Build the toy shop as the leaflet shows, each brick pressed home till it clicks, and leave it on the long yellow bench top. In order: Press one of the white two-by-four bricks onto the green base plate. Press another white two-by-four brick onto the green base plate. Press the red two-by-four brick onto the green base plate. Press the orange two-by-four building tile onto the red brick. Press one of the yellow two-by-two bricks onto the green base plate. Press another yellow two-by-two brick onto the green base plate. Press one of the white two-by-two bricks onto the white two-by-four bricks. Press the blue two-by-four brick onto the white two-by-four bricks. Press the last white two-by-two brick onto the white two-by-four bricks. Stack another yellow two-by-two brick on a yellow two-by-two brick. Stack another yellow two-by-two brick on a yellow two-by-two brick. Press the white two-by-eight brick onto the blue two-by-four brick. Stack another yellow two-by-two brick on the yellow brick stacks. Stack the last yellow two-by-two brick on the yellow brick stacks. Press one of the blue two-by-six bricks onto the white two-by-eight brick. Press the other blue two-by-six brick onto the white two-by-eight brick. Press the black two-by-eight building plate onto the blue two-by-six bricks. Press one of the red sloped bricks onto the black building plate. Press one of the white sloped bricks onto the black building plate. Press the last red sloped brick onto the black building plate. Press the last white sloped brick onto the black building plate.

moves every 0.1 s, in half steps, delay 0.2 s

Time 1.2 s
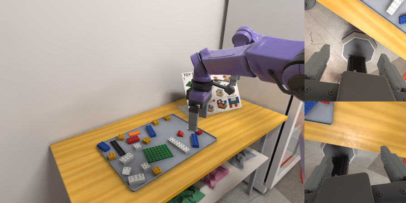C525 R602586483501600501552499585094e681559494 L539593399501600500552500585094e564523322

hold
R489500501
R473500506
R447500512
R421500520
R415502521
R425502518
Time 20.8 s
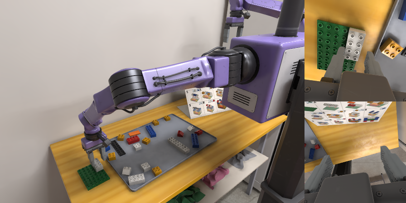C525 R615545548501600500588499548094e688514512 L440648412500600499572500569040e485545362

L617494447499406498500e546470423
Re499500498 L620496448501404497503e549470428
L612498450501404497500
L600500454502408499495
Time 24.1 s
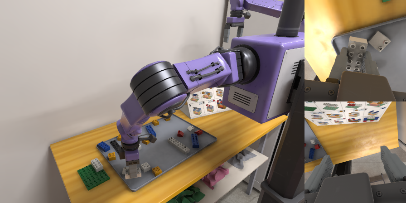C525 R616545547501600500588499548094e688513511 L475646396501600500489500599030e500536341

L415490521500592500500
L418494522500594500500
L423496519500592500500
L429500517500588500500
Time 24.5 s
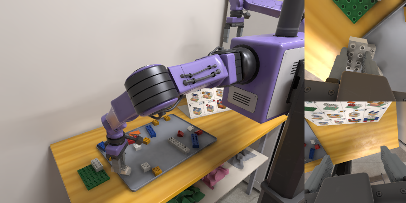C525 R615545547501600500588499548094e688513511 L460644399501600500540500592030e496539345

L433506515499576503500
L442518512499552503500
L452526509
L471524505
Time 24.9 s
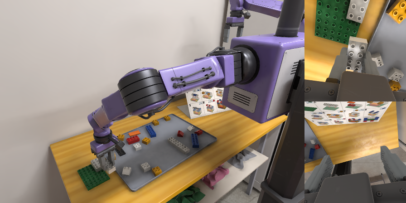C525 R615545548501600500588499548094e688513511 L448645402501600499577500564030e491542351

L484512504
hold
hold
hold
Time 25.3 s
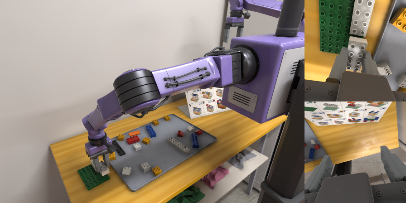C525 R615545548501600500588499548094e688513511 L444648403500600499579500561030e489543355

L501506497
L501514495
L501524495
L501526497
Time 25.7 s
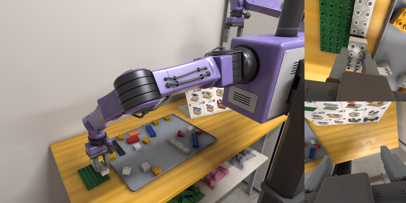C525 R615545548501600500588499548094e688513511 L444648402500600499579500561030e489543355

L498526501
L499522503
L498516501
L498510501
